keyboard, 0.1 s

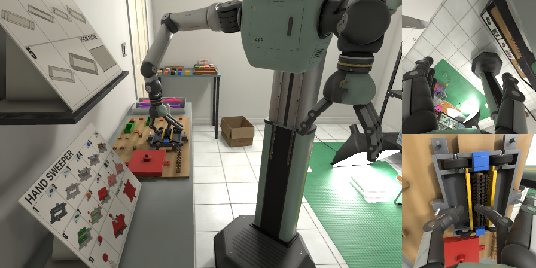R -195 537 1220, 13 99 -1, 99 -13 4, 19, tips 0 -19 145, 23 102 130, 0 18 146, -23 102 130. L 296 242 515, 0 100 0, -72 0 69, 126, tips 0 76 145, 23 -74 147, 0 -74 147, -23 -74 147. Base. Camera 1400, 0 41 91, 100 0 0

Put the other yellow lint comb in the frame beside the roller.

R> r6 z5 index 0 1 0
